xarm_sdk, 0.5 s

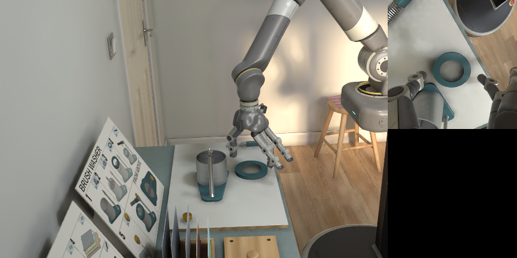R 521 146 888, -2 1 -100, -76 66 2, 120, tips 0 -73 176, 30 124 157, 0 71 178, -30 125 157. Camera 715 1599 1668, -1 -91 -42, -100 4 -6
arm.set_servo_cartesian([521.3, 146.3, 888.4, 178.7, -0.2, -130.9])
arm.set_gripper_position(672)
arm.move_thumb(0.0, -72.6, 175.9)
arm.move_index(30.3, 124.3, 157.0)
arm.move_middle(0.0, 71.1, 178.3)
arm.move_ring(-30.3, 124.6, 157.1)

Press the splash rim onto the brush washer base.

arm.set_servo_cartesian([521.7, 146.2, 880.3, 178.7, -0.2, -130.9])
arm.set_gripper_position(669)
arm.move_thumb(0.0, -71.4, 176.1)
arm.move_index(30.3, 124.4, 157.0)
arm.move_middle(0.0, 69.6, 178.3)
arm.move_ring(-30.3, 124.6, 157.3)
